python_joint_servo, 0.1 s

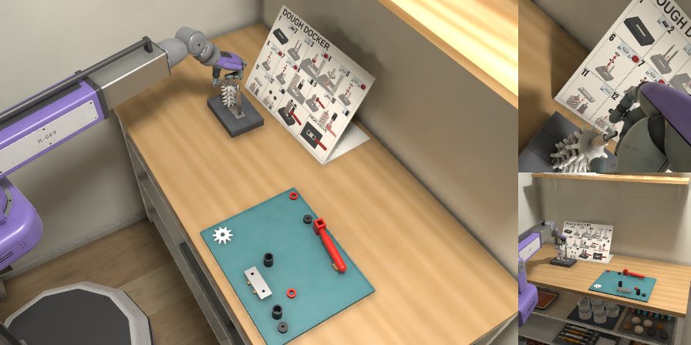R joints 1 90 177 -12 -53 18, 822 -29 127, 1 -3 -100, 97 -26 2, 25, tips 16 18 106, 16 79 105, 7 36 87, -9 31 78, -18 32 70. Torso joints 708. Base. Camera 29 -940 1172, 45 44 -78, 70 -71 0
arm.servo_j([0.015, 1.568, 0.177, -0.211, -0.931, 0.308])
arm.gripper.move(0.025)
arm.move_thumb(0.016, 0.018, 0.106)
arm.move_index(0.016, 0.079, 0.105)
arm.move_middle(0.007, 0.036, 0.087)
arm.move_ring(-0.009, 0.031, 0.078)
arm.move_little(-0.018, 0.032, 0.070)
torso.move(0.708)
base.move(0.000, 0.000, 0.000)

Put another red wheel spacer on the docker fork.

arm.servo_j([0.015, 1.574, 0.176, -0.210, -0.936, 0.307])
arm.gripper.move(0.024)
arm.move_thumb(0.016, 0.019, 0.106)
arm.move_index(0.016, 0.077, 0.105)
arm.move_little(-0.018, 0.032, 0.071)
